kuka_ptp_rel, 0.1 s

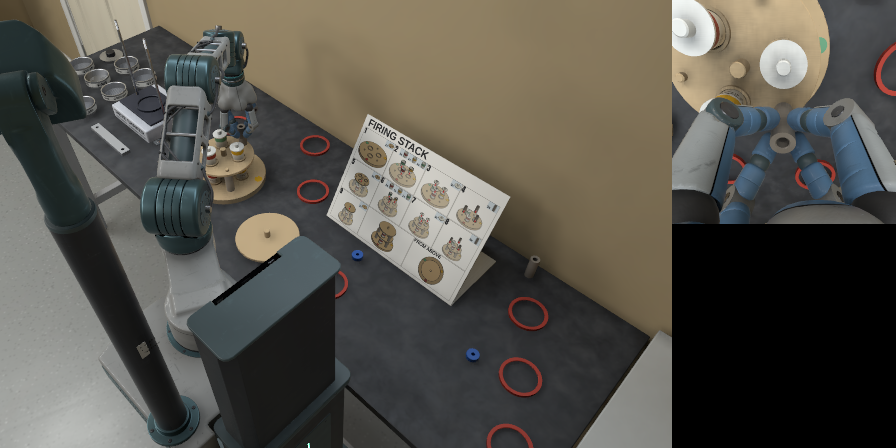R joints 27 24 50 64 1 66 34, 523 -463 899, -1 0 -100, 8 -100 0, 17, tips 0 -19 157, 18 0 157, 0 17 158, -19 0 158. Torso joints 594. Base. Camera -548 265 1907, 47 -48 -74, -72 -70 0

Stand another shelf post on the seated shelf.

GRIP(2.4)
SET_middle({middle_x 0.0, middle_y 1.0, middle_z 0.0})
